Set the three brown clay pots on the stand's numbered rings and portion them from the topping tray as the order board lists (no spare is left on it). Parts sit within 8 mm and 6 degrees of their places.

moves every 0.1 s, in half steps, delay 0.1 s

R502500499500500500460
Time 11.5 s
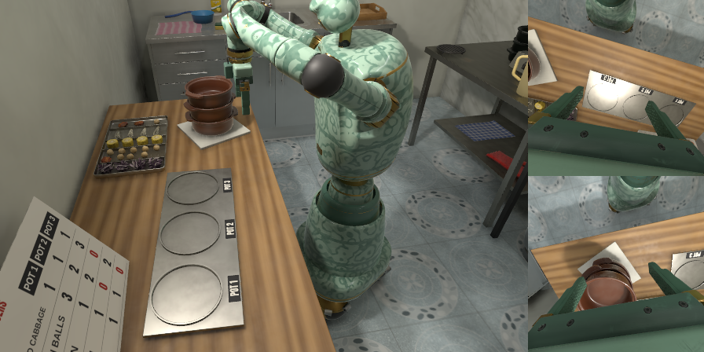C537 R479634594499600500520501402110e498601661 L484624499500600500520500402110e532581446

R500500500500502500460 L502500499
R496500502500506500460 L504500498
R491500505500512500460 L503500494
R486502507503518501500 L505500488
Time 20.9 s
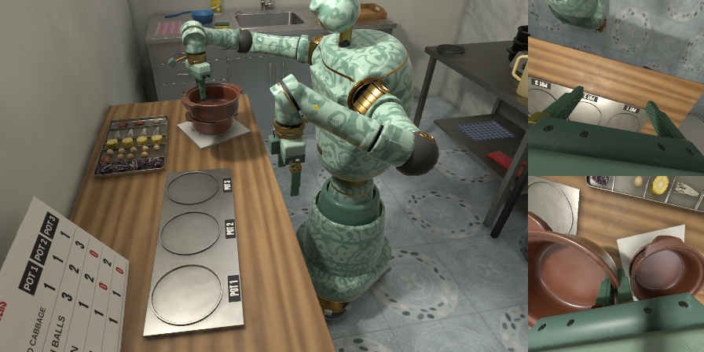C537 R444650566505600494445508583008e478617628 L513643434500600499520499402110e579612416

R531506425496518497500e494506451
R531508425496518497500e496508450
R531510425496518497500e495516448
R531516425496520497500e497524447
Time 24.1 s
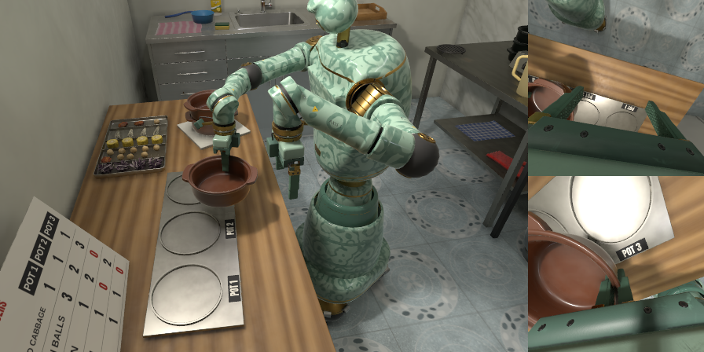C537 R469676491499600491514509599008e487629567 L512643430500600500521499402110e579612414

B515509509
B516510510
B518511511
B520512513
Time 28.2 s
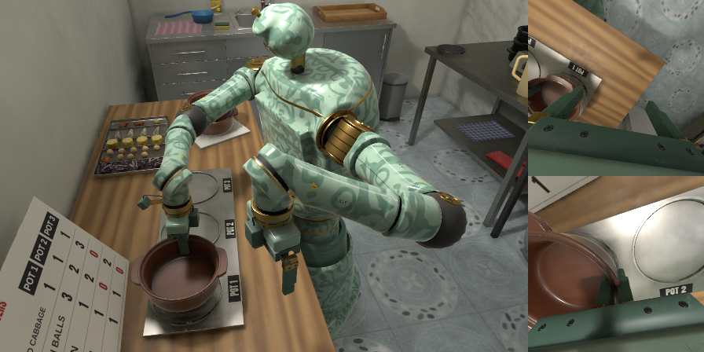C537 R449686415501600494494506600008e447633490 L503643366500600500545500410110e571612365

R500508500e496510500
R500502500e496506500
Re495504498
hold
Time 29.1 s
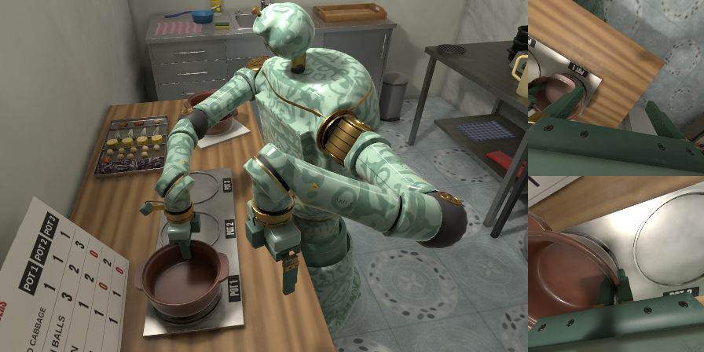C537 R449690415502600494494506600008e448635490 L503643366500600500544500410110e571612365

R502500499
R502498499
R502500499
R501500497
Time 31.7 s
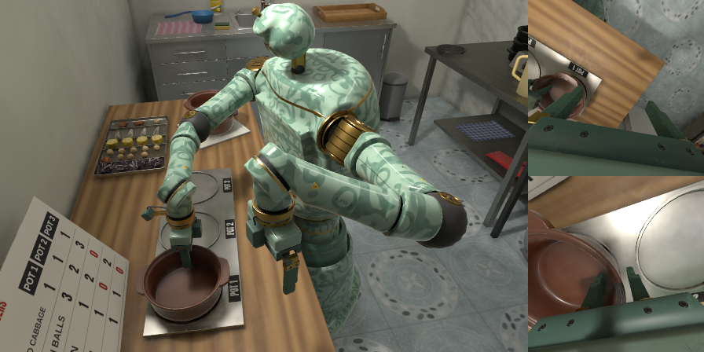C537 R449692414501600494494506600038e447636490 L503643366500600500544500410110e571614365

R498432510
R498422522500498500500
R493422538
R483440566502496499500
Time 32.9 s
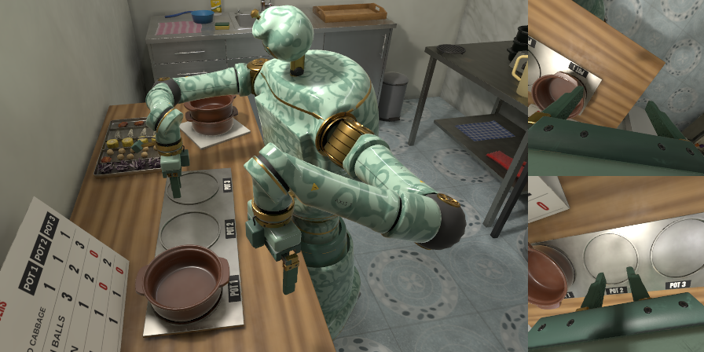C537 R437667458501600493481507598038e421625534 L503643366500600500544500410110e571613365

R476494601502492499500
R476492601502492499500
R476492601503490501500
R476492601504490500500
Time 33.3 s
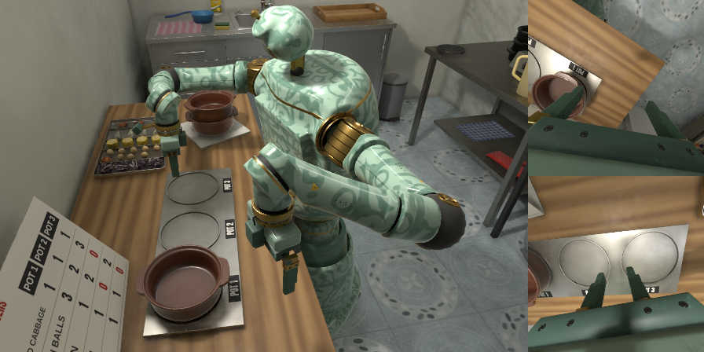C537 R432665480502600493475507597038e420624557 L503643366500600500544500410110e571613365

R476494601504492498500
R477496602502492499500
R479496602500492500500
R483496604502492499500
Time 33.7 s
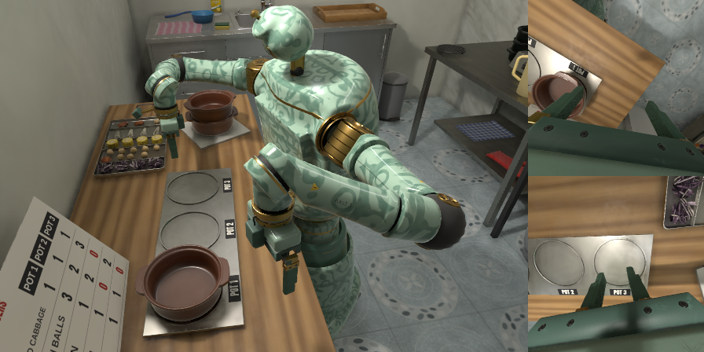C537 R427664503502600494469506595038e426622580 L503643366500600500544500410110e571613365

R485496605502492499500
R487496604502492499500
R488496606502490499500
R491498607502490499500
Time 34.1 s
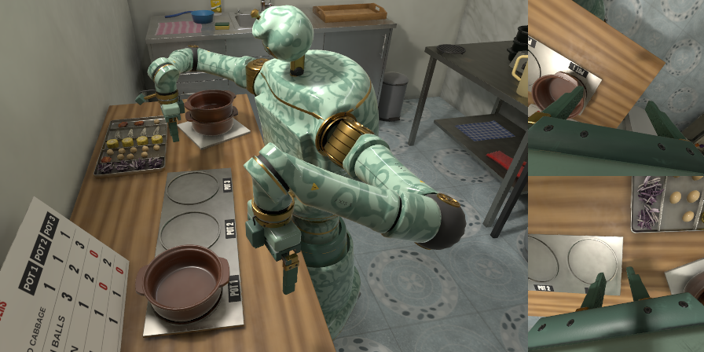C537 R424663525503600494463506593038e439621601 L503643366500600500544500410110e571613365

R491498604502492499500
R495500602502492499500
R498500603502492499500
R501498606501492502500
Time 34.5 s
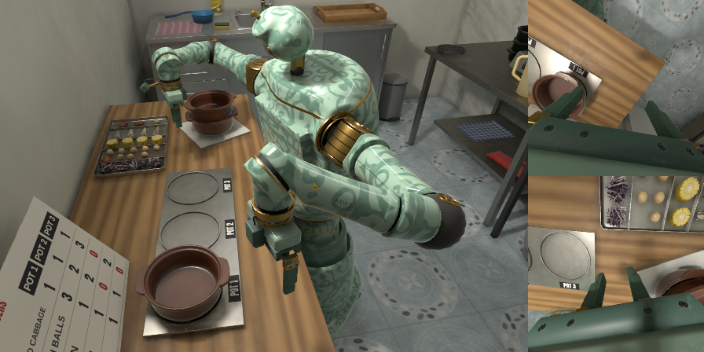C537 R423663548503600494457507590038e457621615 L503643366500600500544500410110e571613365

R504498606501492502500
R506498605502492499500
R507498603502492499500e578500527
R510500601502492499500e575498522
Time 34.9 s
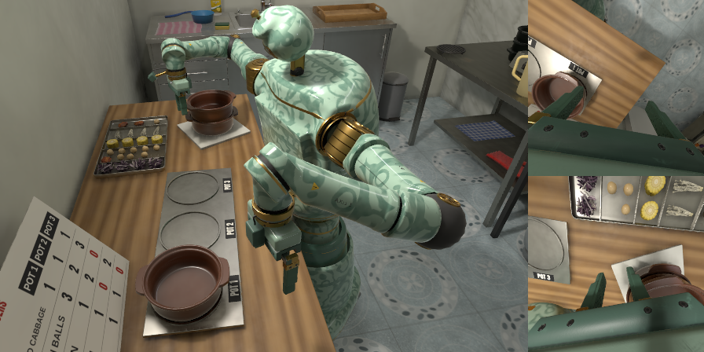C537 R423662568503600494452506587038e471620622 L503643366500600500545500410110e571613365

R514502603502492499500e575492517
R513502606502492499500e570488513
R513502606502492499500e563488508
R512502604503492501500e554486503
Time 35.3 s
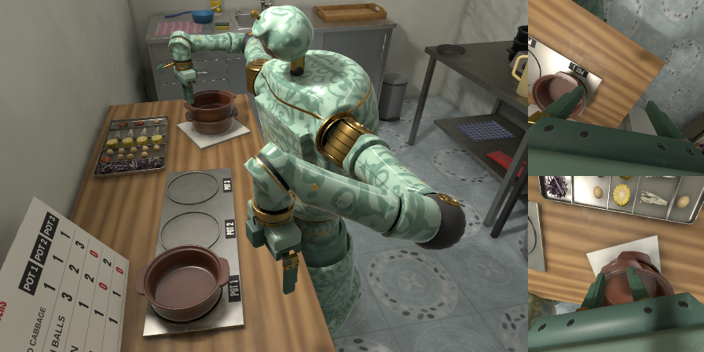C537 R426663591504600495446507584038e488619626 L503642366500600500544500410110e571613365

R514502599503492501500e546484501
R514500590500494500500e534484500
R510500579500494500500e522488500
R507502555
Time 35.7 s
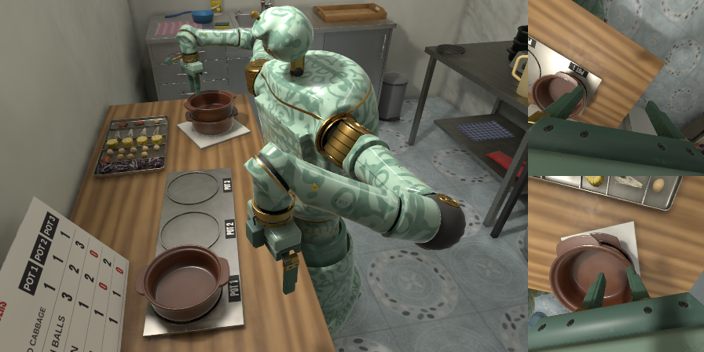C537 R429663612504600495442507581038e498616627 L503642366500600500545500410110e571613365

R504502534503498501500
R501500515
hold
hold
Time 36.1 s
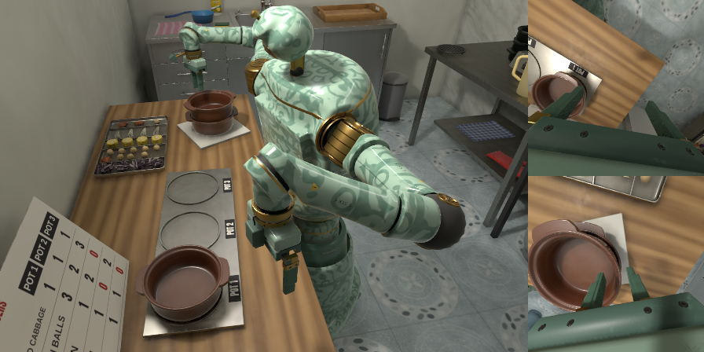C537 R430663620504600495440506580038e500615626 L503643366500600500544499410110e571613365

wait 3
R500500500
hold
hold
R502510499
R502522499499500498500
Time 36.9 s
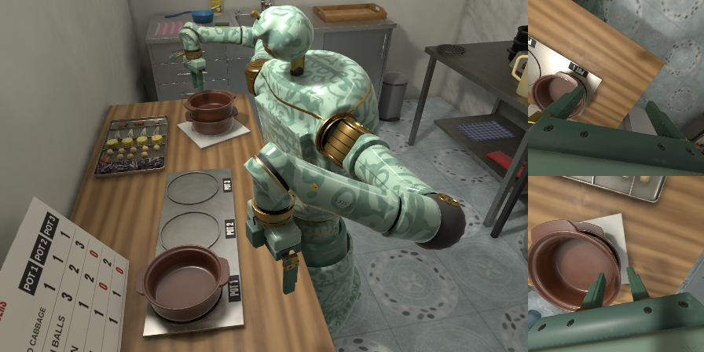C537 R430664620503600496440506580038e500615626 L503643366500600500544499410110e571613365

R505532497
R507540496
R507544496
R505542497499498498500e503520501
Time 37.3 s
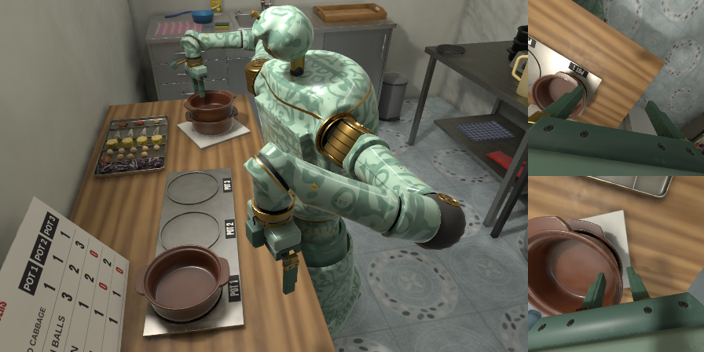C537 R431673619504600495440506580038e501618627 L503643366500600500544500410110e571613365

R504532500
R503522501
R504510500
R502502499
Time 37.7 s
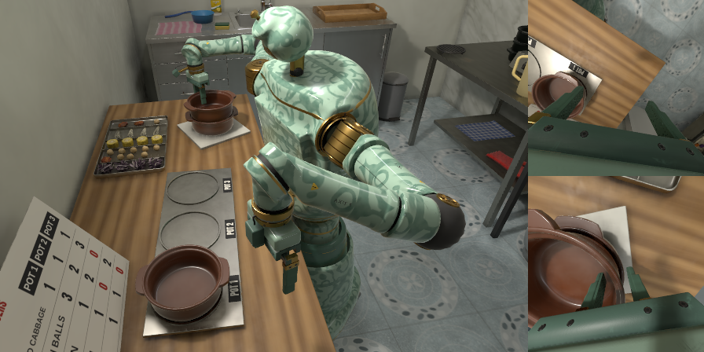C537 R432678619506600495439507579038e501620627 L503643366500600500545500410110e571613365

hold
R500500500500500500462
hold
hold
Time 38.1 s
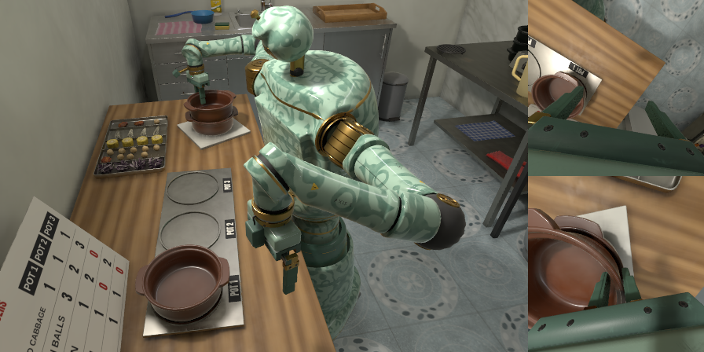C537 R432678619505600495439507579008e501620627 L503643366500600500544499410110e571613365

hold
hold
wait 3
R500492500
R501486502
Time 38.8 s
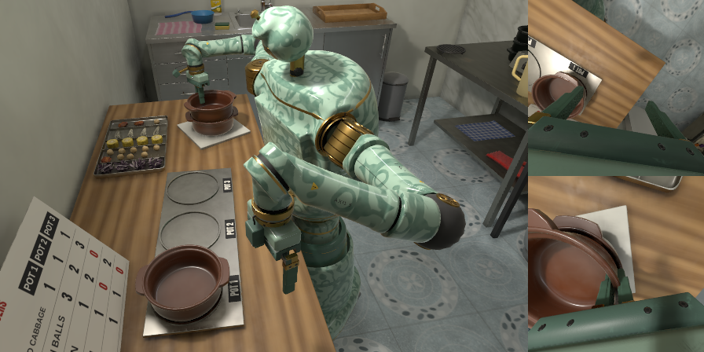C537 R432678619506600494439508579008e501620627 L503643366500600500544499410110e571613365

R501474502501502502500
R502464499
R502454499
R500452496
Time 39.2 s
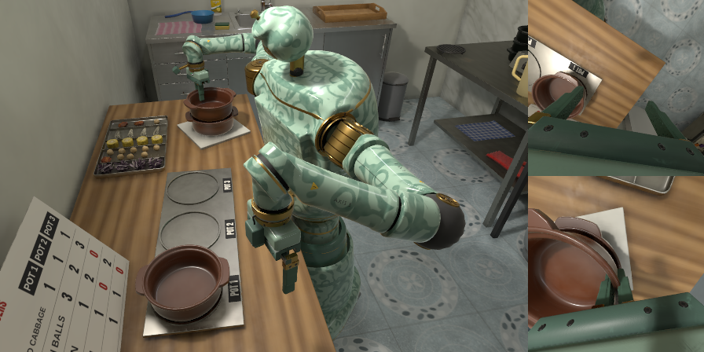C537 R432674620503600497439504579008e502618627 L503642366500600500545499410110e571613365

R498456479499502498500e491494500
R496462457499504498500
R495474435497508499500
R494486420496510497500
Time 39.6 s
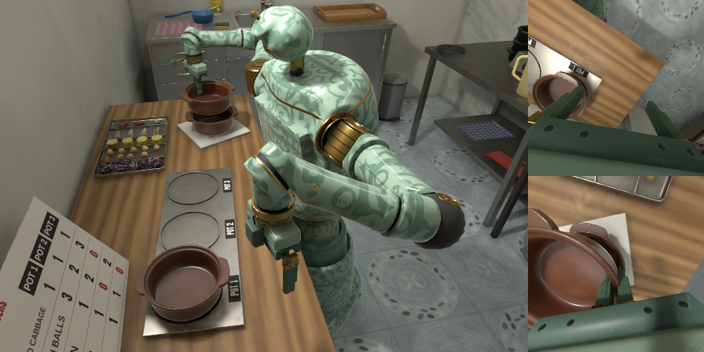C537 R431666615503600498441504581008e501617626 L503642366500600499545499410110e571613365

R495492412496508497500
R496496412495508496500e460516501
R496498412494508497500e452520498
R494498411494508497500
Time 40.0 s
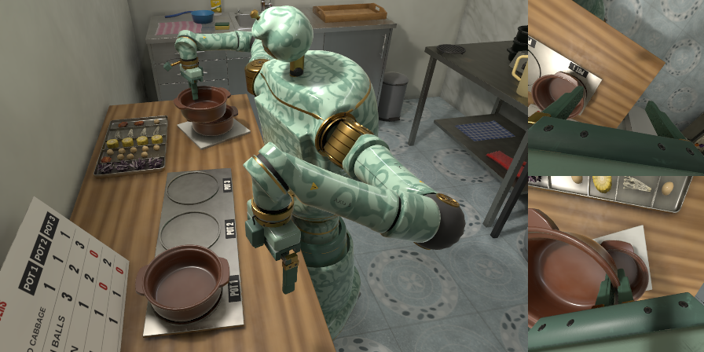C537 R429665597502600498448503585008e494619627 L503643366500600500544499410110e571613365

R493498409496508497500
R493498409496508497500
R495500410494508497500
R497500409494506497500
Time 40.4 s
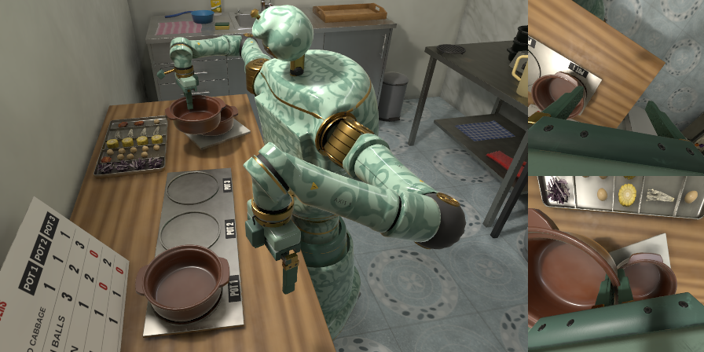C537 R427665577502600498455502589008e480621625 L503643366501600500544499410110e571613365

R497498409496506497500
R496498407495508498500
R499498408495508498500
R504498412494506497500
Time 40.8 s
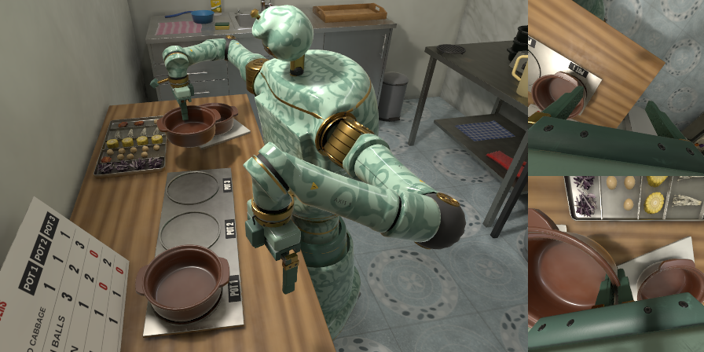C537 R426667555502600498463503593008e459621617 L503643366500600500544499410110e571613365

R508498412494506497500
R512500410495508498500
R513502409495506498500e433498442
R512504412495506498500e439498440
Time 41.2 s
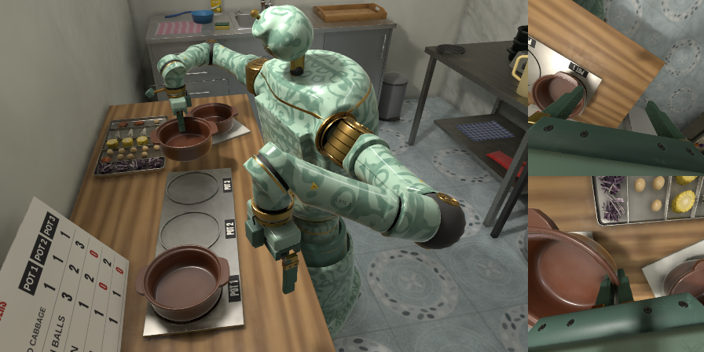C537 R427668536502600497470503595008e443621604 L503643366500600499544499410110e571613365

R515504413495506498500e443502435
R518506414495506498500e448506430
R519506411495506498500e449508425
R520506408495506498500e454510420
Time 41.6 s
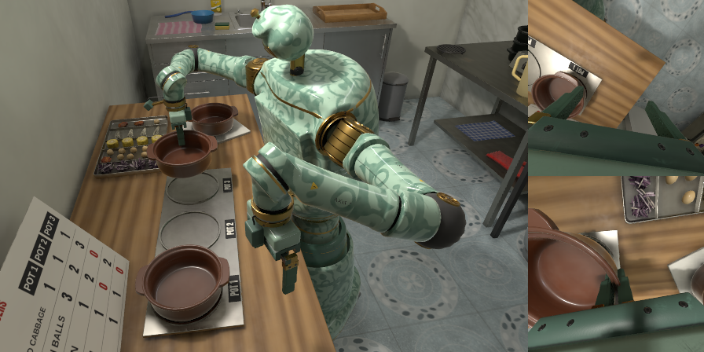C537 R430670519501600498475503597008e433622592 L503642366500600500544499410110e571613365

R521508407495506498500e461512417
R525508410493506499500e467514416
R526506412493506499500e474516416
R522506409493506499500e482516414
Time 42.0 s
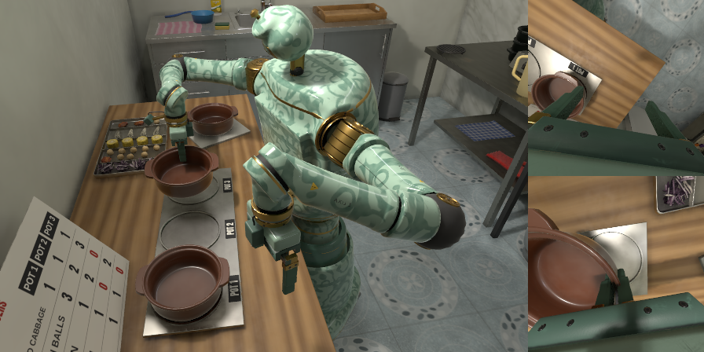C537 R435674497501600498481502598008e421625567 L503643366500600500545499410110e571613365

R520506410493506499500e487514414
R522510414495506498500e493516418
R519512420493506499500e498518428
R516514433493506499500e503518442
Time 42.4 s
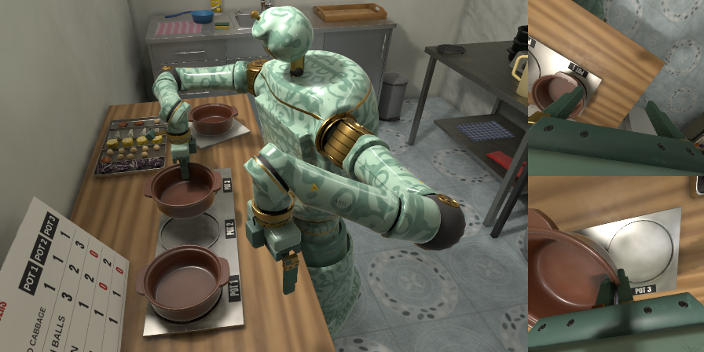C537 R439676481502600498487502599008e419627551 L503643366500600500545499410110e571613365

R513518448e504522457
R508520460494502501500e505520470
R506524477e502522487
R502524487e503522501
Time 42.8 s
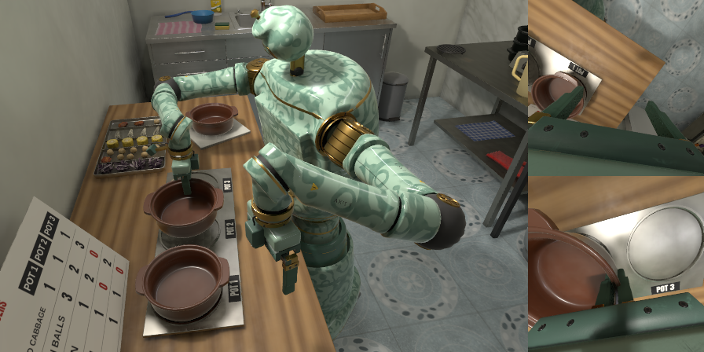C537 R442682469501600498490502600008e420630539 L503643366500600500544499410110e571613365

R502518495493500499500e501518506
R501510497e500512509
R502504499e500508509
Re499504507
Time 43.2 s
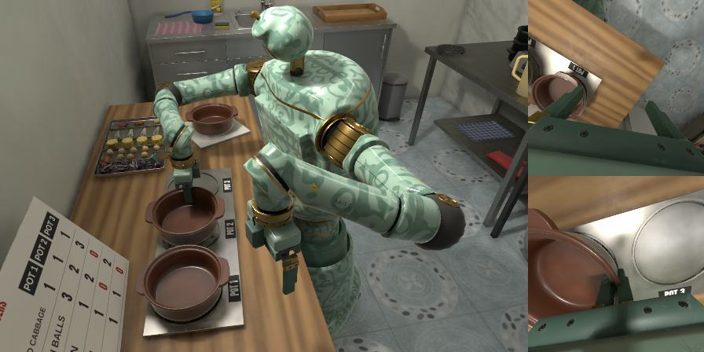C537 R442687467501600497491503600008e421634538 L503643366500600500545500410110e571613365

hold
R500492500493500499500
hold
hold
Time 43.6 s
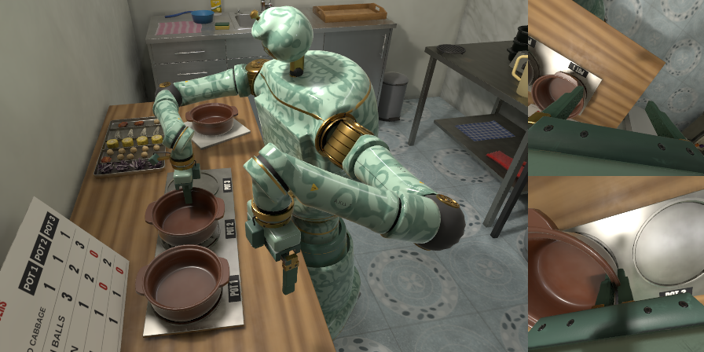C537 R442687467502600496491504599008e421634538 L503643366500600500545500410110e571613365

R502494499
hold
R502494499493500499500
R504492498
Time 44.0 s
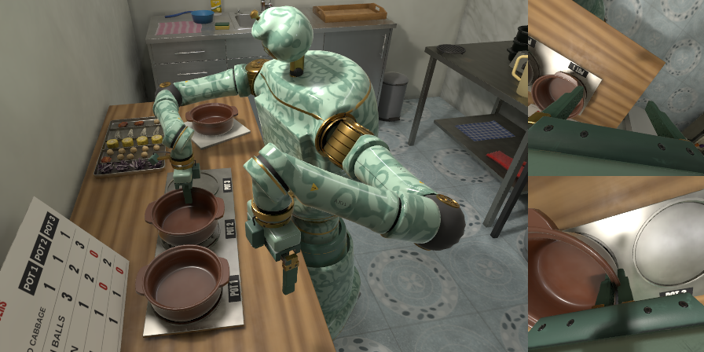C537 R442687467502600496491504599008e421635539 L503643366500600500545500410110e571613365

hold
hold
hold
R500496500
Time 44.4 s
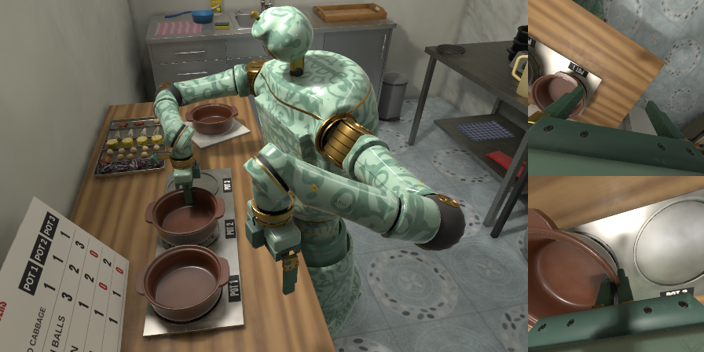C537 R442687467502600495491505599008e421635539 L503643366500600500545500410110e571613365

R500498500
R502500499494498501500
R502500499
R502500499495498498500
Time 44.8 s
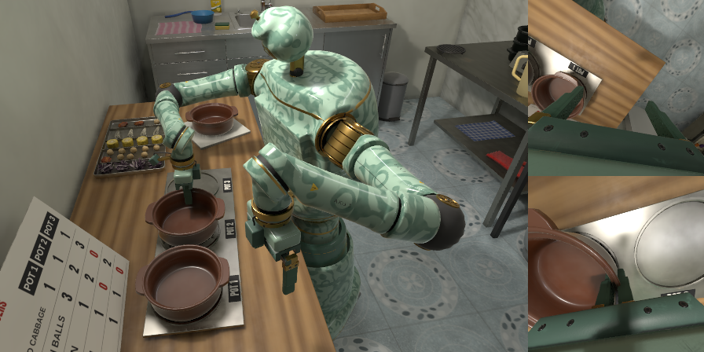C537 R442689467501600494490506599008e421636539 L503643366500600500544500410110e571613365

R501502497495498498500
R501502497494498501500
R502502499494498501500
R503502501
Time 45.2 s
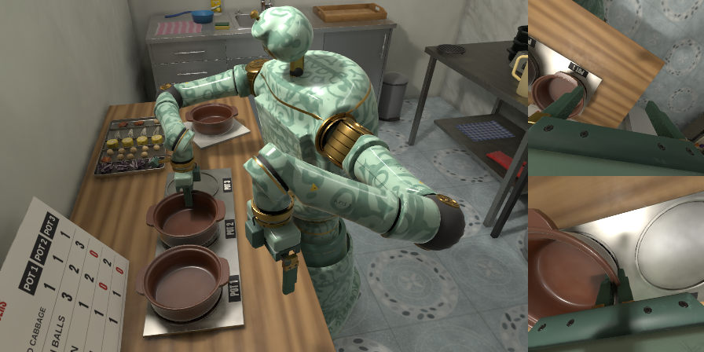C537 R442690467501600494488506599008e421637539 L503643366500600500544500410110e571613365

R501502502
R500502500
R502500499
R502500499
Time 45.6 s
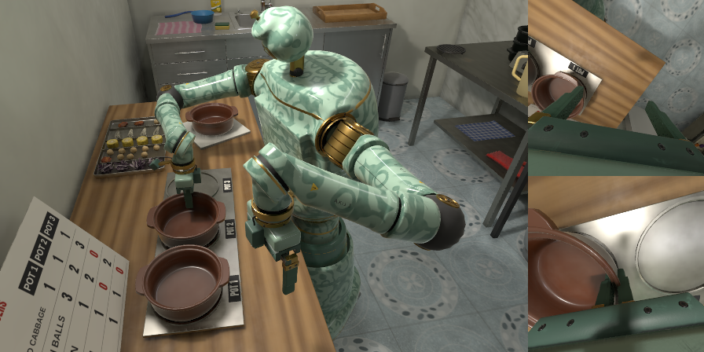C537 R442692467501600494488506599008e421638539 L503643366500600500544500410110e571613365

R502500499
R502502499
R502502499
R501492502496500500500
